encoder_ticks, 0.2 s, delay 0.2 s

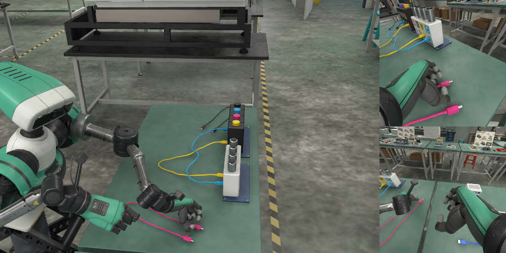R joints 70 96 -30 121 102 -62 53, 491 -294 1046, 11 53 -84, 98 -21 0, 19, tips 17 23 106, 17 71 107, 6 44 74, -10 41 66, -22 39 60. L joints 97 -8 -90 59 37 -97 144, 662 -79 832, 46 -18 -87, -36 -93 0, 15, tips 17 -26 106, 17 -68 108, 6 -44 74, -10 -40 66, -22 -39 59. Torso joints 147. Base. Camera 795 -1056 1754, -13 87 -48, 99 13 -3
2848,3141,1702,3422,3206,1342,2654,19,17,23,106,17,71,107,6,44,74,-10,41,66,-22,39,60,3150,1962,1029,2719,2473,948,3688,15,17,-26,106,17,-68,108,6,-44,74,-10,-40,66,-22,-39,59,147,0,0,2048

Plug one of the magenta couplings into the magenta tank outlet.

2847,3137,1703,3419,3204,1340,2653,19,18,24,106,17,71,107,6,44,74,-10,41,66,-21,39,60,3126,1946,1019,2690,2457,969,3695,7,18,-30,106,19,-60,108,6,-44,74,-10,-40,66,-22,-39,59,147,0,0,2048
